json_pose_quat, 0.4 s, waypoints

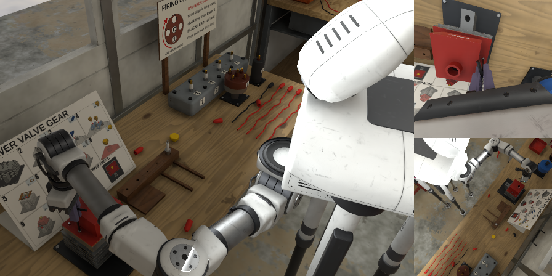R 709 185 188, 0 0 -100, -15 99 0, 4. Base. Camera 256 667 957, 20 -74 -64, -95 -30 5
{"arm": {"position": [0.709, 0.185, 0.188], "rotation": [0.001, -0.073, 0.997, 0.000], "gripper": 0.004}, "base": [0.000, 0.000, 0.000]}

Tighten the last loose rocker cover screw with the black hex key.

{"arm": {"position": [0.709, 0.185, 0.187], "rotation": [0.001, 0.075, 0.997, 0.000], "gripper": 0.000}}
